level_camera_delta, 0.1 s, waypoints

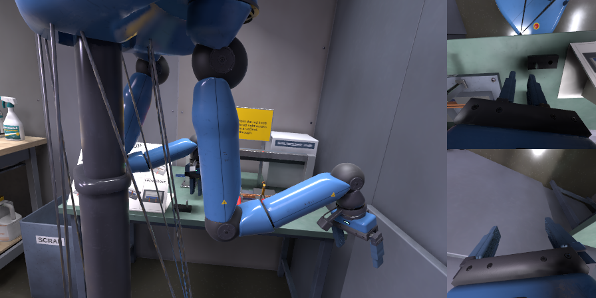R 398 394 539, 35 94 4, -45 14 88, 94. L -86 437 930, 1 100 1, -96 1 28, 26. Base. Camera 528, 2 25 97, 100 -8 0

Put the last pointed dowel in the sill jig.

R500500500500500500500 L470500493499479501500 B500500500
